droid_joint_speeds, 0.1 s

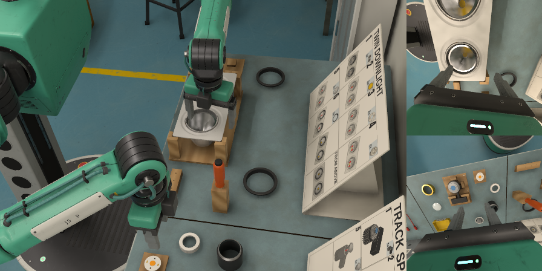R joints 89 76 -70 106 95 -108 -149, 501 -472 1033, 0 1 -100, 0 100 1, 50. L joints 85 10 -82 95 -95 97 -15, 522 -66 920, 0 0 -100, 98 -17 0, 100. Torso joints 560. Base. Camera 738 -957 1868, -18 65 -74, 98 19 -6

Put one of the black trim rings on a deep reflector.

[0.00, 0.00, 0.00, 0.00, 0.00, 0.00, 0.00, 0.55, 0.04, -0.26, -0.01, -0.56, -0.03, -0.03, -0.30, 0.09, 0.000, 0.000, 0.000, 0.00]
